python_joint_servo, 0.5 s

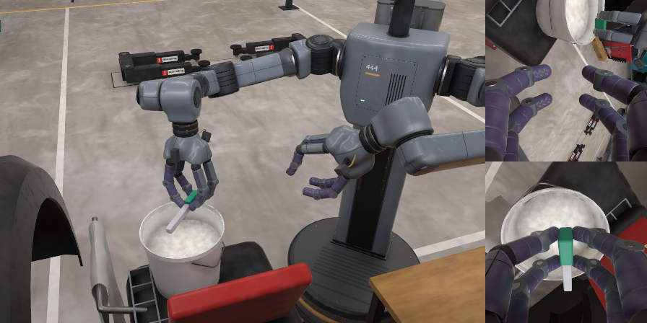R joints 77 47 -55 66 -105 100 104, 745 -323 250, 14 10 -99, 0 99 10, 12, tips 22 -15 175, 22 16 175, -22 15 175, -22 -15 176. L joints 98 38 -90 80 -50 65 -53, 656 -67 351, 0 -71 -71, 0 -71 71, 39, tips 22 29 176, 22 -29 176, -22 -29 175, -22 29 176. Torso joints 588. Camera 1432 171 933, -74 -38 -56, -45 89 0
right.servo_j([1.346, 0.829, -0.962, 1.154, -1.833, 1.744, 1.821])
right.gripper.move(0.012)
right.move_thumb(0.022, -0.015, 0.175)
right.move_index(0.022, 0.016, 0.175)
right.move_middle(-0.022, 0.015, 0.175)
right.move_ring(-0.022, -0.015, 0.176)
left.servo_j([1.706, 0.656, -1.579, 1.404, -0.874, 1.139, -0.931])
left.gripper.move(0.039)
left.move_thumb(0.022, 0.029, 0.176)
left.move_index(0.022, -0.029, 0.176)
left.move_middle(-0.022, -0.029, 0.175)
left.move_ring(-0.022, 0.029, 0.176)
torso.move(0.588)

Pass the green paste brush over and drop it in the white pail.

right.servo_j([1.364, 0.796, -1.011, 1.124, -1.916, 1.732, 1.804])
right.gripper.move(0.000)
right.move_thumb(0.022, -0.003, 0.169)
right.move_index(0.022, -0.002, 0.167)
right.move_middle(-0.022, -0.003, 0.167)
right.move_ring(-0.022, 0.003, 0.168)
left.gripper.move(0.040)
left.move_thumb(0.022, 0.030, 0.176)
left.move_index(0.022, -0.030, 0.176)
